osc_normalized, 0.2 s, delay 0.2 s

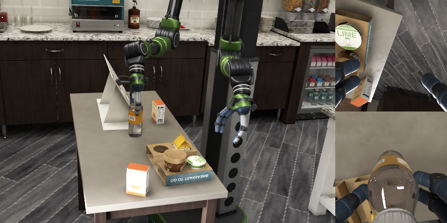R 489 168 207, 0 0 -100, -29 -96 0, 51, tips 0 -33 145, 12 35 147, -12 34 146. L 302 539 229, 31 0 -95, 0 100 0, 76, tips 0 47 145, 12 -46 147, -12 -46 147. Base. Camera 1110 1503 811, -46 -80 -38, -88 48 6

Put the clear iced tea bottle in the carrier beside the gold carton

[-0.162, 0.166, -0.045, 0.007, 0.002, 0.101, 0.43, 0.000, 0.000, 0.000, 0.000, 0.000, 0.000, 0.000, 0.000, 0.000, 0.000, 0.002, -0.001, 0.000, 0.000, 0.000, -0.20, 0.000, 0.000, 0.000, 0.000, 0.000, 0.000, 0.000, 0.000, 0.000, 0.000, 0.000, 0.000]
